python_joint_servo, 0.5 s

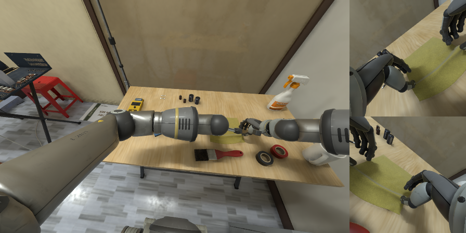R joints -49 120 31 108 18 -22 102, 623 -292 42, 1 16 -99, 100 8 3, 22, tips 13 25 103, 18 56 104, 3 63 105, -11 58 102, -23 60 92. L joints 86 5 -90 89 22 -76 92, 621 -153 42, 2 -16 -99, -100 3 -2, 26, tips 13 -24 103, 18 -58 105, 4 -66 105, -10 -61 102, -24 -63 92. Torso joints 159. Camera 278 8 527, 64 6 -76, 10 -99 0
right.servo_j([-0.853, 2.090, 0.550, 1.887, 0.315, -0.376, 1.782])
right.gripper.move(0.022)
right.move_thumb(0.013, 0.025, 0.103)
right.move_index(0.018, 0.056, 0.104)
right.move_middle(0.003, 0.063, 0.105)
right.move_ring(-0.011, 0.058, 0.102)
right.move_little(-0.023, 0.060, 0.092)
left.servo_j([1.498, 0.083, -1.570, 1.548, 0.380, -1.327, 1.608])
left.gripper.move(0.026)
left.move_thumb(0.013, -0.024, 0.103)
left.move_index(0.018, -0.058, 0.105)
left.move_middle(0.004, -0.066, 0.105)
left.move_ring(-0.010, -0.061, 0.102)
left.move_little(-0.024, -0.063, 0.092)
torso.move(0.159)

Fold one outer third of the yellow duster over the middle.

right.servo_j([-0.922, 2.092, 0.600, 1.855, 0.292, -0.380, 1.816])
right.gripper.move(0.023)
right.move_thumb(0.012, 0.022, 0.104)
right.move_index(0.018, 0.056, 0.105)
right.move_middle(0.004, 0.061, 0.105)
right.move_ring(-0.011, 0.057, 0.102)
right.move_little(-0.023, 0.059, 0.092)
left.servo_j([1.479, 0.082, -1.571, 1.514, 0.364, -1.285, 1.607])
left.gripper.move(0.007)
left.move_thumb(0.013, -0.034, 0.101)
left.move_index(0.018, -0.050, 0.104)
left.move_middle(0.004, -0.058, 0.104)
left.move_ring(-0.010, -0.057, 0.102)
left.move_little(-0.023, -0.059, 0.092)
